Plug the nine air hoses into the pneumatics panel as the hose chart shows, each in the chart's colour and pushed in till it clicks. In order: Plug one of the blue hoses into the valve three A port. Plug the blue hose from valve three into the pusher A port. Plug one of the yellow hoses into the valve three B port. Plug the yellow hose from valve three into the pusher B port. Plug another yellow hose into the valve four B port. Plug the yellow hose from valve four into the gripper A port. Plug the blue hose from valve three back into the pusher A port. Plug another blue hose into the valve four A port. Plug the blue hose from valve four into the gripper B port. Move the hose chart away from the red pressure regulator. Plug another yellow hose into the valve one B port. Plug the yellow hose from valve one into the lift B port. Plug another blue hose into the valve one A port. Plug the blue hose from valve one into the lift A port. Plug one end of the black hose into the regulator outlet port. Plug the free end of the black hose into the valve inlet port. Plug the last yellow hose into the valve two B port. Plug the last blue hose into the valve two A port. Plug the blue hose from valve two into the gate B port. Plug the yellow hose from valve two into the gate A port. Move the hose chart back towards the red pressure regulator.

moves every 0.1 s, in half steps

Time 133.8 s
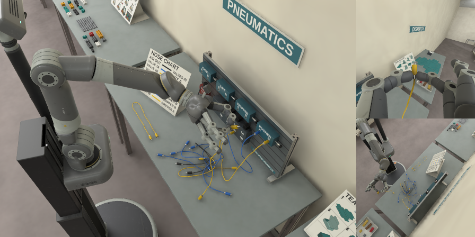C549 R542714421582527450451489414005t500482659i530595676m500511661r470594676e394659440

R538456444504492501500
R538456444503494503500
R538458446503494503500
R531466458504494501500
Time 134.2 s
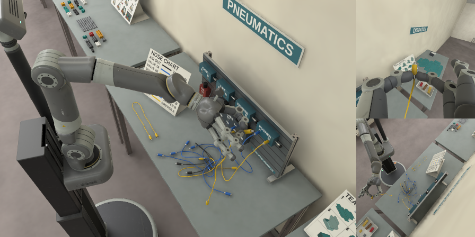C549 R550704409584530454455490411005t500482659i530595676m500511661r470595676e397659439

R522474470502494500500
R508486484t500521485i500499500m500468475r500499500
Rt500518487i500495502m500473479r500496502
Rt500515490i500492503m500477484r500493503
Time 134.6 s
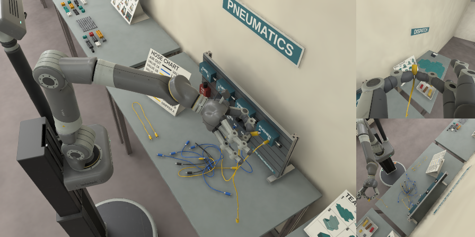C549 R553701404585531457457491410005t500482659i530594677m500511661r470594677e398659439

R500500502t500512493i500494502m500482488r500494502
Rt500511493i500499500r500499500
Ri500504499r500503499
hold
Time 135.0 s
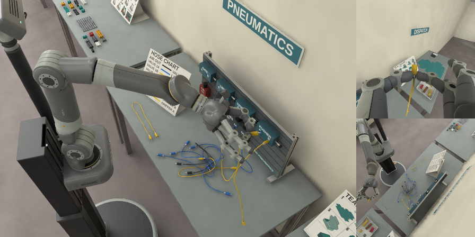C549 R553701404585530457457491410005t500482659i530590678m500511661r470590678e398659439

Ri500504499r500504498
hold
hold
hold
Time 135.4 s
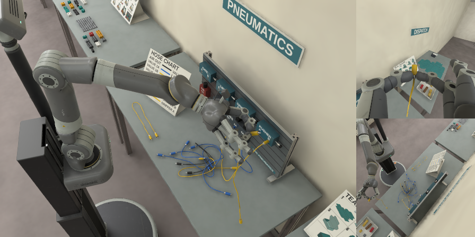C549 R553701404585530457457491410005t500482659i530593677m500511661r470593676e398659439

hold
hold
hold
hold
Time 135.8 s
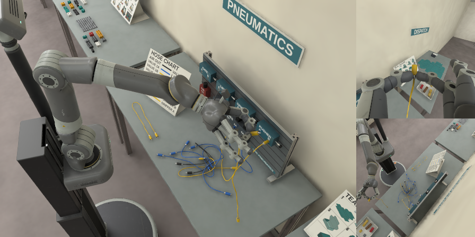C549 R553701404585530457457491410005t500482659i530593677m500511661r470594676e398659439

hold
hold
hold
hold
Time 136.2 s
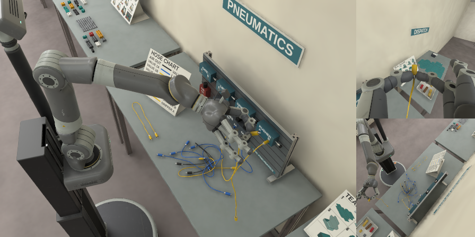C549 R553701404585530457457491410005t500482659i530593677m500511661r470594676e398659439

hold
hold
hold
hold
